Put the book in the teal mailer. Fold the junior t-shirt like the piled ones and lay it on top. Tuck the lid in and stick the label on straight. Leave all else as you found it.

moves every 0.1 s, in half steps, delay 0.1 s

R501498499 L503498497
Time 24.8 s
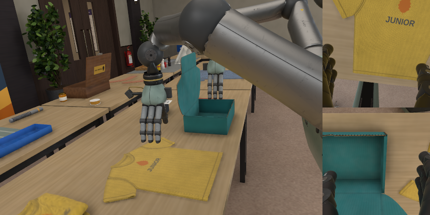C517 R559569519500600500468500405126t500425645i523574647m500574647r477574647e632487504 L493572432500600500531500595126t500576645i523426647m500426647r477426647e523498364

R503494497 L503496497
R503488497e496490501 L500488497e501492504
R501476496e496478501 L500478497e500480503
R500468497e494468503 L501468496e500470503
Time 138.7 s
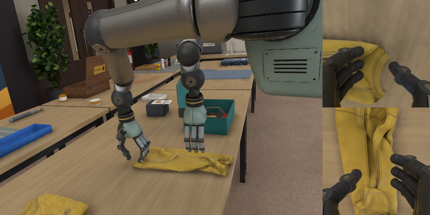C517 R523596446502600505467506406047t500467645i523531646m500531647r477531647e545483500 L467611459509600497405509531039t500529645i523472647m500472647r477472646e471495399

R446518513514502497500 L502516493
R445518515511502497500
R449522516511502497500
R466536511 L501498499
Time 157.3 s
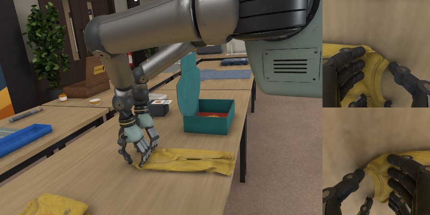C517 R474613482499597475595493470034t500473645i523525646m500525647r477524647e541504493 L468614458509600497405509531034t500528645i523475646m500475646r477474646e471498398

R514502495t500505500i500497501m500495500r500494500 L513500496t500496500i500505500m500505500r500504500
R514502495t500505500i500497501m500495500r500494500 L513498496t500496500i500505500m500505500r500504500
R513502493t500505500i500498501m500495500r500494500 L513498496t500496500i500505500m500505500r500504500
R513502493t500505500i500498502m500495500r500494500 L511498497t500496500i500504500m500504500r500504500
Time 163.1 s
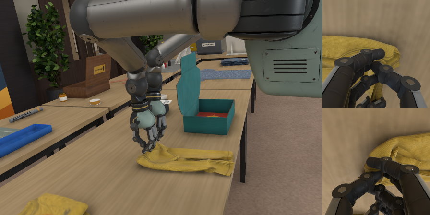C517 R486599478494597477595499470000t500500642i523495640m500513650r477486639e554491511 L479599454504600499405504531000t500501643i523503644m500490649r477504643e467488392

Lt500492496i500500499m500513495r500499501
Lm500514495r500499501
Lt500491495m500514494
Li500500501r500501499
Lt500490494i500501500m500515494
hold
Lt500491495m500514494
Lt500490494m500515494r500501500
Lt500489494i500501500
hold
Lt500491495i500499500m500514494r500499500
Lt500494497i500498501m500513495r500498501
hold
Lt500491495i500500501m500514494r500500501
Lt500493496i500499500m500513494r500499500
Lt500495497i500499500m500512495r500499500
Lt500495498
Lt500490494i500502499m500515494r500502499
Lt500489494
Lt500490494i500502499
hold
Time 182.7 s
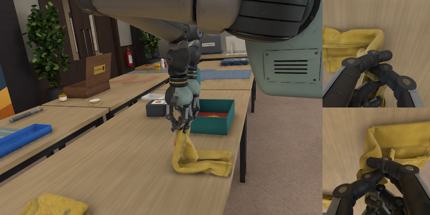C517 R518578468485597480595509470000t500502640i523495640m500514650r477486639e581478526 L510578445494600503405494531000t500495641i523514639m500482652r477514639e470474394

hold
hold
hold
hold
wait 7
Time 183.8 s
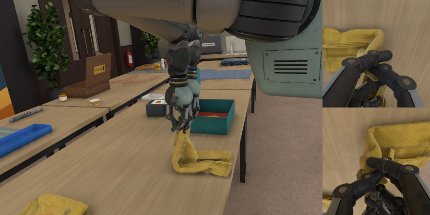C517 R518578468485597480595509470000t500502640i523495640m500514650r477486639e581478526 L510578445494600503405494531000t500495641i523514639m500482652r477514639e470474394

hold
hold
R507502496501500501500 L509504495501500501500
R516508493 L519508493
R530514491501500504500 L530512491503500503500
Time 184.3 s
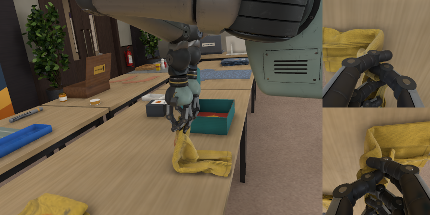C517 R519579467485597481595509470000t500502640i523495640m500514650r477486639e581479526 L510578445494600503405493531000t500496641i523514639m500482652r477514639e470474395

R537516489e515508507 L536516488
R541518488501500504500 L541520485501500504500
R538518485 L540520487501500504500
R540520484503500503500 L541520485501500504500
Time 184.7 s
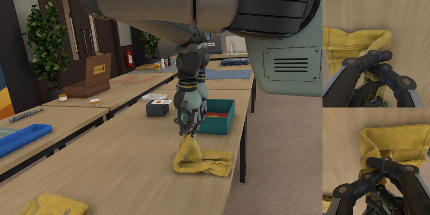C517 R526582466482597481595512470000t500502640i523495640m500514650r477486639e584480528 L517582443492600504405491531000t500495641i523514639m500482652r477514639e472477400

R538520485503500503500 L538520485
R538520485501500504500 L538520485501500504500
R537520484 L538520485e525510532
R537520487501500501500 L540522487503500503500e535500536
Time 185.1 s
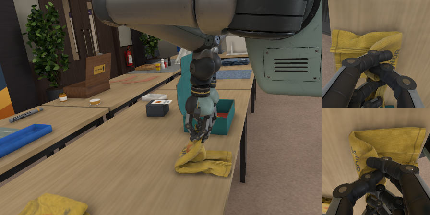C517 R534587463480596483594515470000t500502640i523495640m500514650r477486639e588485529 L526587440489599505406488531000t500496641i523514639m500482652r477514639e477481407

R533522488503500503500 L536524488503500503500e533506535
R533526488501500504500 L533528488
R533530488 L530530488501500501500
R530532491501500501500 L529530486
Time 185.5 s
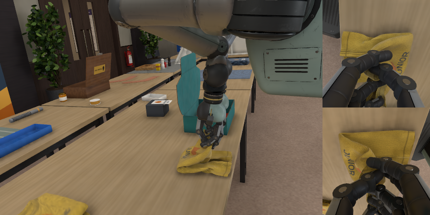C517 R541592460477596483594517471000t500502640i523495640m500514650r477486639e591490530 L534592438487599506406486531000t500496641i523514639m500482652r477514639e484483414

R530532491503500503500 L530530485500500503500
R530534488 L531530486501500504500
R531534486500500503500e532548502 L531530486
R530532488500500503500e538548502 L531530486503500503500
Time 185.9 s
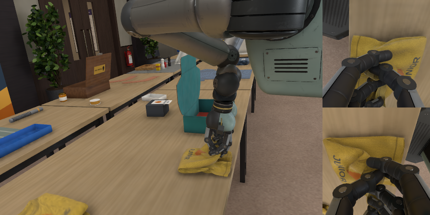C517 R548600459476596484594519471000t500502640i523495640m500514650r477486639e594497531 L540599436485599506406483530000t500496641i523514639m500482652r477514639e491489420

R530528488501500504500 L530528485
R523522489 L524522488501500501500
R516516490 L516516490
R507508493 L509508495
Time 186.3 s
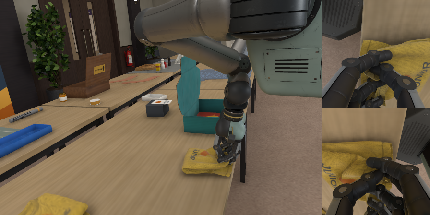C517 R554606457474595485593521471000t500502640i523495640m500514650r477486639e601506531 L546605433483598508406482530000t500496641i523514639m500482652r477514639e497495424

hold
hold
hold
hold
hold
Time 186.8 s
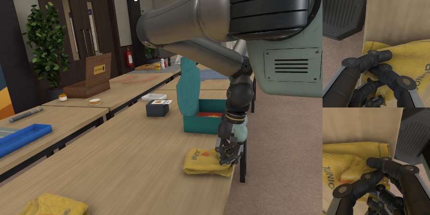C517 R554607456474595485593521471000t500502640i523495640m500514650r477486639e601507531 L547606433483598508406482530000t500495641i523514639m500482652r477514639e498496425

hold
hold
hold
hold
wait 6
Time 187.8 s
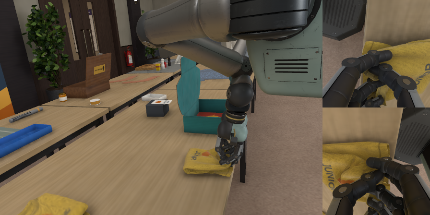C517 R554607456474595485593521471000t500502640i523495640m500514650r477486639e601507531 L547606433483598508406482530000t500496641i523514639m500482652r477514639e498496425

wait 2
R507500496500500497500 L506502494499500499500t500484490m500532486
R511502495499500493500t500511492i500504502m500478490r500506503 L510504493497500494500t500490493i500495502m500528488r500494502
R513504493497500491500t500492500i500517505m500495494r500518505 L514504495497500491500t500508500i500479506m500511492r500483505
R513504493496500490500t500473504i500527506m500510497r500537507 L514504495496500490500t500527504i500467507m500493495r500463507
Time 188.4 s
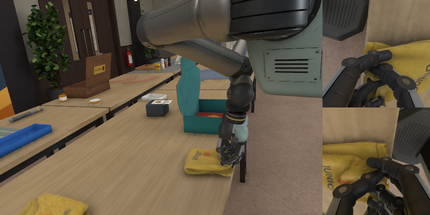C517 R556607456476596484594519471000t500502640i523496640m500514650r477487639e600507531 L548607433485599507406484530000t500496641i523513640m500482652r477513639e497497425

R514502492496500490500t500471505m500514497r500531505 L514504495496500490500t500529504i500466505m500486496
R513500493497500491500t500471504i500519502m500515499 L514504495497500491500t500529503m500486498r500479503
R511502495497500491500t500485502m500508500r500513501 L514504495497500491500t500535502i500510498m500513497r500509499
R513502493497500491500m500502500 L514502495497500491500t500498495i500531495m500536494r500530495
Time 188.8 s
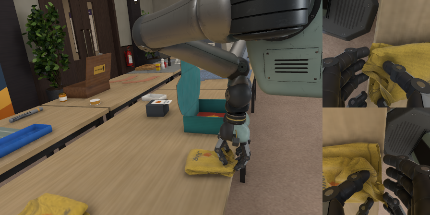C517 R559608455483597482595511470031t500477644i523522646m500526646r477520646e599506531 L551608432492600504405491531032t500523646i523478647m500473647r477480646e495499423

R513502493497500491500t500498500i500502500 L514502495497500491500t500495498i500496500m500499500r500494500
R514502492497500491500 L514500495497500491500t500493499i500481501m500484501r500481501
R516500493497500491500 L514500495497500491500r500480501
R519498493496500490500e506504500 L511500495497500491500r500488500
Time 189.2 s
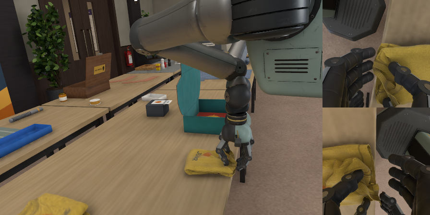C517 R562609454489597479595505470040t500470645i523528646m500528646r477527647e597506530 L554609431498600501405498531028t500528645i523484646m500483646r477484646e493501421

R517498492496500490500e511510503 L510500493496500490500
R516498493497500491500e507508502 L510498493496500490500
R506488494497500494500 L504486496
R496474499499500496500 L497470497499500496500
